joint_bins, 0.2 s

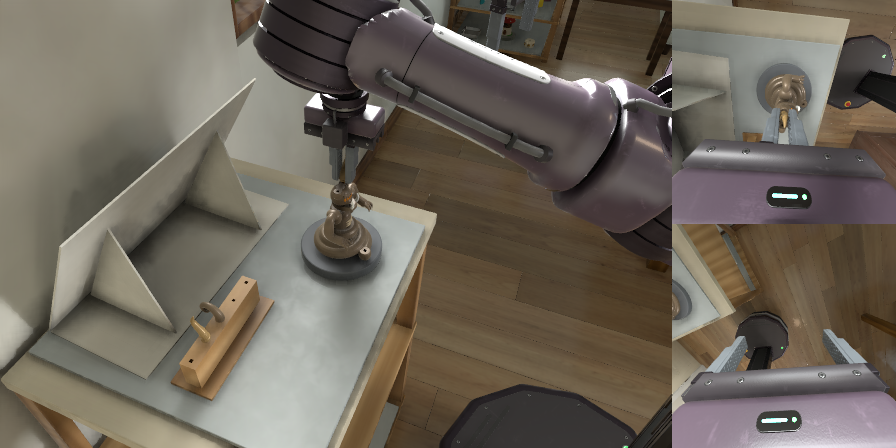R joints -27 142 31 115 -60 36 152, 445 -252 286, 0 0 -100, 0 -100 0, 110. L joints 113 27 -119 97 -70 18 85, 501 132 177, 0 1 -100, -95 -31 0, 12. Torso joints 730. Base. Camera 49 647 731, 48 -53 -70, -75 -67 -1

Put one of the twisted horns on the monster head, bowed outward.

128 128 128 128 128 128 128 255 127 128 128 128 129 127 128 15 128 128 128 128
